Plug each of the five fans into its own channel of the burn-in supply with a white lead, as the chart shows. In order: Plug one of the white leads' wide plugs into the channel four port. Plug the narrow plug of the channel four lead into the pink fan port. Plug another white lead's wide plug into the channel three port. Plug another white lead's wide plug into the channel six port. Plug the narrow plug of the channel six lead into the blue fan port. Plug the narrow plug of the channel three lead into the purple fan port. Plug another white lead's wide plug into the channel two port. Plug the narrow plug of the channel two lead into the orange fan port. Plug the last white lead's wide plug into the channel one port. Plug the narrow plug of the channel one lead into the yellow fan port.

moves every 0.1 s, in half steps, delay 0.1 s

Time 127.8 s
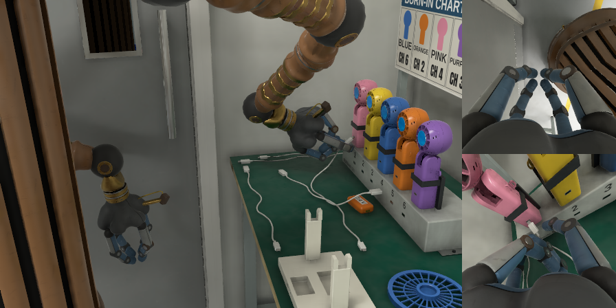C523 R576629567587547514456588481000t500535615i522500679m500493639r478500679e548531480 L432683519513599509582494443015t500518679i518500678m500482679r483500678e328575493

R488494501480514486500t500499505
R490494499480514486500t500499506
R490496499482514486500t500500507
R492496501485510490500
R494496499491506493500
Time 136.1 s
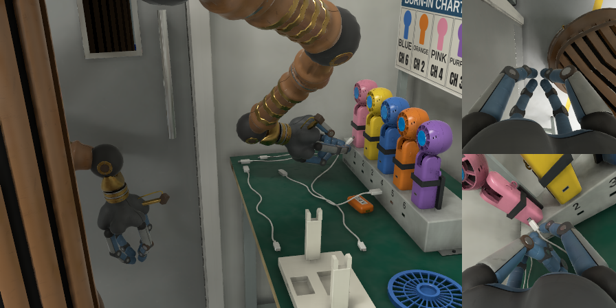C523 R575630567591531526470595491000t500535615i515500679m500493639r485500679e546540478 L432683519513599509582494443015t500518679i518500678m500482679r483500678e328574493

Rt500499507i494500500r505500500
Ri494500499
Ri495500499r504500499
Rr503500499
Rt500499505i496499498r505500497
Rt500499504i495499498r506500496
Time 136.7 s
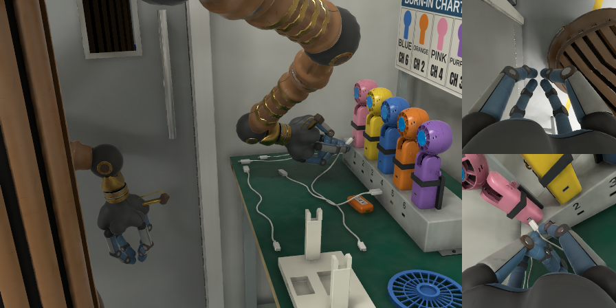C523 R575630567591531526470595491000t500535615i511500679m500493639r488500680e546540478 L432683519513599509582494443015t500518679i518500678m500482679r483500678e328574493

Ri494498497r508500495
Rt500499505i493498497r509500495
Rt500499506i492498496r509500495
Rt500500507i491498496r509500496
hold
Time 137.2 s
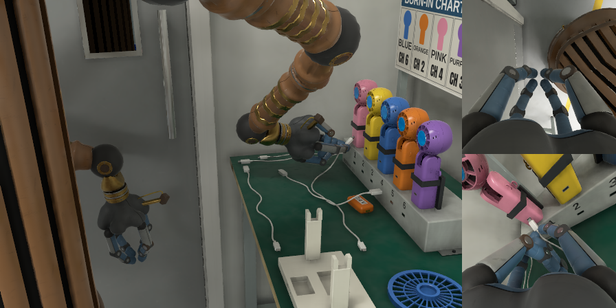C523 R575630567591531526470595491000t500535614i510500679m500492639r489500679e546540478 L432683519513599509582494443015t500518679i518500678m500482679r483500678e328574493

hold
R498490498495504513500
R496484498493506527500
R496480500493508533500
R498480500491508533500
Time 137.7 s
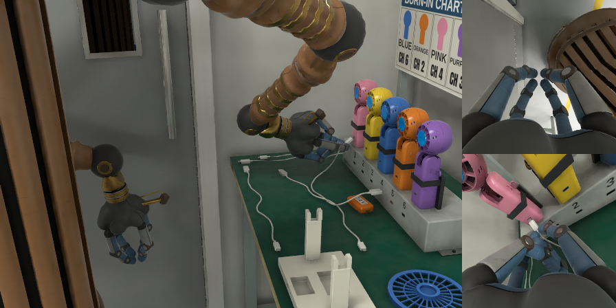C523 R574629567589541523461591489000t500535615i510500680m500493639r489500680e549537477 L432683519513599509582494443015t500518679i518500678m500482679r483500678e328574493

R498478500491508533500
R500478500493510533500
R502480502494510535500e523476488
R502480502496508535500e523476488
R504480500497508530500
